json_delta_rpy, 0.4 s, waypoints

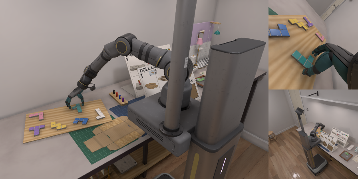R 539 288 28, 0 0 -100, 26 96 -1, 60, tips 13 3 105, 18 76 106, 3 75 105. Base. Camera -416 618 636, 69 -55 -46, -62 -78 1

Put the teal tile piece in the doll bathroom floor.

{"arm": {"position": {"x": 0.2, "y": 0.0, "z": -9.5}, "rotation": {"roll": 0.1, "pitch": -0.1, "yaw": 0.0}, "thumb": {"thumb_x": 0.0, "thumb_y": -0.3, "thumb_z": 0.0}, "index": {"index_x": 0.0, "index_y": 0.2, "index_z": 0.0}, "middle": {"middle_x": 0.0, "middle_y": 0.5, "middle_z": 0.0}}, "base": {"forward": 0.1, "left": 0.6, "turn_left": 0.0}}
